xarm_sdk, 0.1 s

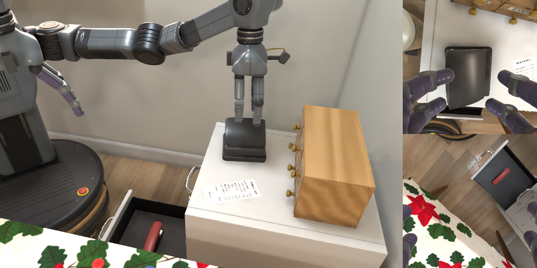R 610 92 668, 0 0 -100, 0 100 0, 151, tips 22 -87 176, 22 87 176, -22 87 176, -22 -87 176. L 715 565 576, 14 -5 -99, 80 -58 14, 57, tips 22 46 176, 22 -30 176, -22 -43 176, -22 32 176. Camera 1248 102 1048, -67 41 -62, 52 85 0
right.set_servo_cartesian([610.1, 91.5, 668.2, -180.0, 0.0, -180.0])
right.set_gripper_position(850)
right.move_thumb(22.1, -87.4, 176.0)
right.move_index(22.1, 87.2, 176.1)
right.move_middle(-22.1, 87.2, 176.1)
right.move_ring(-22.1, -87.2, 176.1)
left.set_servo_cartesian([715.5, 564.9, 575.7, 171.8, -2.6, 54.2])
left.set_gripper_position(322)
left.move_thumb(21.9, 46.1, 176.0)
left.move_index(22.1, -30.5, 175.9)
left.move_middle(-22.1, -42.6, 175.8)
left.move_ring(-22.1, 32.1, 175.9)

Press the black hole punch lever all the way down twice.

right.set_servo_cartesian([609.9, 91.3, 668.5, -180.0, 0.0, -180.0])
left.set_servo_cartesian([715.2, 565.3, 568.2, 172.2, -0.9, 54.4])
left.set_gripper_position(201)
left.move_thumb(21.8, 34.0, 176.0)
left.move_index(22.1, -18.5, 175.9)
left.move_middle(-22.1, -30.6, 175.8)
left.move_ring(-22.1, 20.1, 175.9)
